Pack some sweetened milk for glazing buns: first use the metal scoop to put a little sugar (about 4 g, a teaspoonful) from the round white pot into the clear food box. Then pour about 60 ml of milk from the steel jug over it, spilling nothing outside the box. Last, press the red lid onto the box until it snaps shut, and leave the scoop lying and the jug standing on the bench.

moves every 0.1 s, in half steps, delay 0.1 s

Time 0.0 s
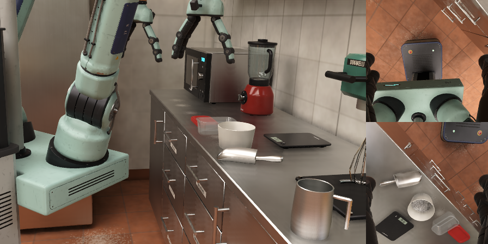C514 R518522559500600500415500552152t500408677i515590678m485590678e473464483 L462529620500600500586500448152t500592677i515409678m485409678e374460603

hold
R502502500500506500500t500504500i500497500m500497500 L492500503
R506506501500514500500t500507500i500493500m500493500 L479502507
R512514503498528500500t500510500i500490500m500490500 L453504513
R519520504498542500500t500510500i500490500m500490500 L428504520
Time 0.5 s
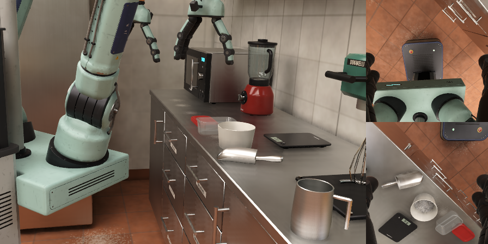C514 R520524559500600500421500561145t500415677i515583679m485583679e473464485 L457530622500600500586500448152t500592677i515409678m485409678e370459603

R523524503498554500500t500509500i500490500m500490500 L410504526
R525528503496558500500t500507500i500490500m500490500 L401506530
R527530503496560500500t500506499i500490499m500490499 L403508529
R527528503498560500500t500506499i500490499m500490499 L407506529
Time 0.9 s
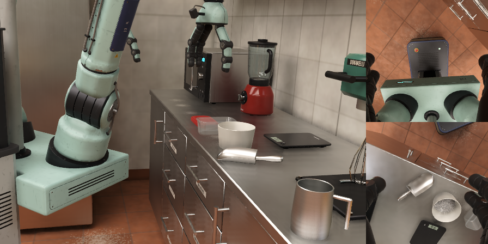C514 R525529560498600497453502588122t500426677i515570678m485570678e474462490 L436531627501600500586499448152t500592677i515409678m485409678e351456603

R529528503498560500500t500506500i500489500m500489500 L424504523
R529528503498560500500t500507500i500489500m500489500 L449502514
R529530503498558500500t500508500i500489500m500489500 L475502507
R529530503498558500500t500509500i500489500m500489500 L492502503
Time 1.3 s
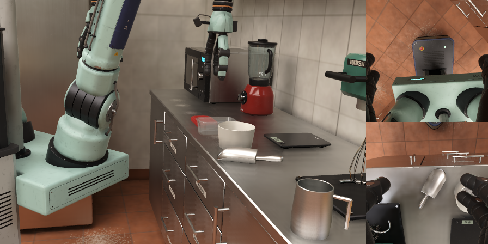C514 R531536561496600496496504600101t500434677i515557678m485557678e475461497 L424532631501600500586499448152t500592677i515409678m485409678e340456602

R527528503498560500500t500509500i500488500m500488500
R527528503498560500500t500509500i500488500m500488500 L500500500
R527528503500560502500t500509500i500488500m500488500
R529528503500560502500t500509500i500488500m500488500
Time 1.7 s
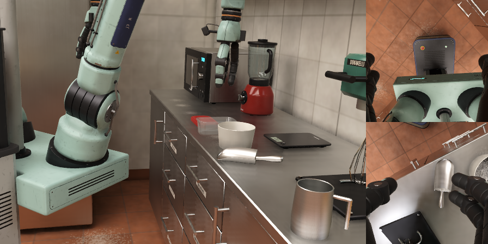C514 R537542562493600497540505591076t500445677i515543678m485543678e478460503 L424532631500600500586500448152t500592677i515409678m485409678e340456602

R528528501500560502500t500509500i500488500m500488500
R527528503500558502500t500510500i500490500m500490500
R527528503500558502500t500511500i500495500m500495500
R527528503500560502500t500511500i500496500m500496500
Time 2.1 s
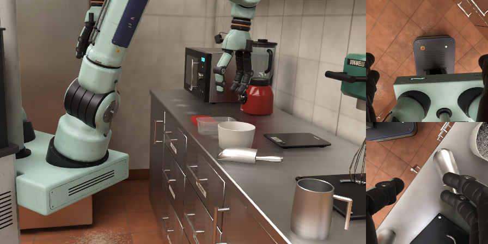C514 R543548562490600500576507565052t500457677i515531678m485531678e481461509 L424532631500600500586500448152t500592677i515409678m485409678e340456602

R526530501500560502500t500511500i500498500m500498500
R526528501500560502500t500502500i500497500m500497500
R526528501502560502500t500509498i500492498m500492498
R527528503502560502500t500502500i500500501m500500501
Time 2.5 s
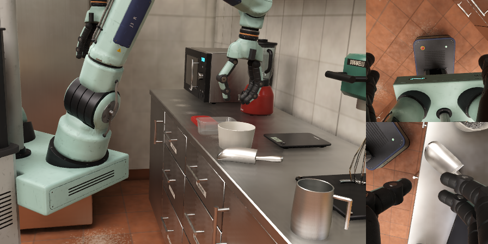C514 R549555563489599505596509525040t500465676i515528678m485528678e484462513 L424532631500600500586500448152t500592677i515409678m485409678e340456602

R526528501502560502500t500503500i500499500m500499500
R526528501502560500500t500501501i500504501m500504501
R526528501502560500500
R527530503504560502500t500501500
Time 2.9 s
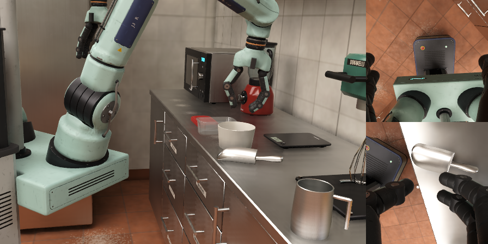C514 R554561563491599511597511480037t500469677i515529678m485528678e487463516 L424532631500600500586500448152t500592677i515409678m485409678e340456602

R527530503504560502500
R526528501504560500500
R524528501502560500500
R524528501502560500500e502502518
